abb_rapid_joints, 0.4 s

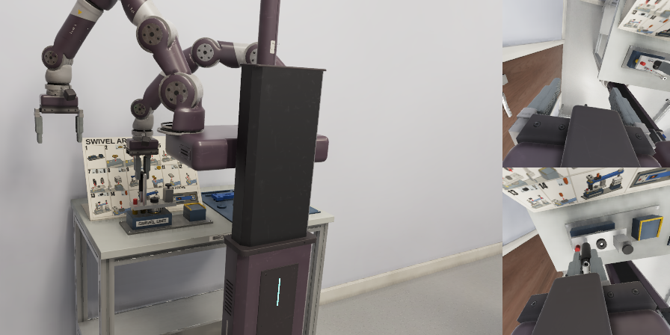R joints -58 48 29 64 0 40 58, 315 219 171, -1 0 -100, -1 -100 0, 19. L joints 54 26 0 120 -1 34 -53, 268 475 312, 0 1 -100, 0 -100 -1, 94. Torso joints 853. Base. Camera -1060 650 551, 83 -52 -23, -51 -86 7
T_ROB_R: MoveAbsJ [-57.8,47.6,28.6,64.2,0.4,39.7,57.9], vmax, fine, tool0;
T_ROB_R: g_MoveTo 18.5;
T_ROB_L: MoveAbsJ [53.6,25.8,-0.2,120.2,-0.6,33.9,-53.2], vmax, fine, tool0;
T_ROB_L: g_MoveTo 94.0;
Set_torso [853.0];
Set_base [0.0,0.0,0.0];

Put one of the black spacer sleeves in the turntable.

T_ROB_R: MoveAbsJ [-57.8,52.8,29.2,61.4,0.4,36.3,57.9], vmax, fine, tool0;
T_ROB_R: g_MoveTo 14.3;
Set_base [0.1,0.0,0.0];
